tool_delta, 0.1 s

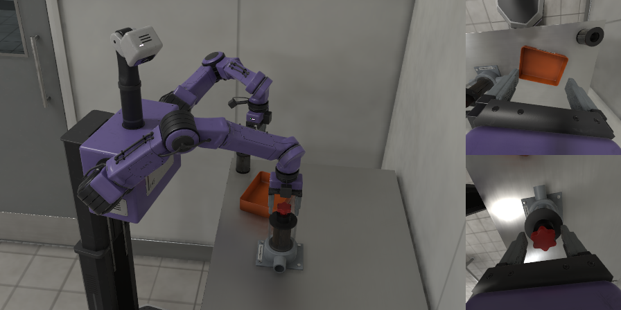R 173 1046 1299, 0 100 0, 100 0 -9, 68. L 98 986 1604, 0 100 0, 37 0 93, 94. Base. Camera 1238, 1 55 84, 100 -2 0

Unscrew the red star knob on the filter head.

R500500500500500500460 L500500500 B500500500
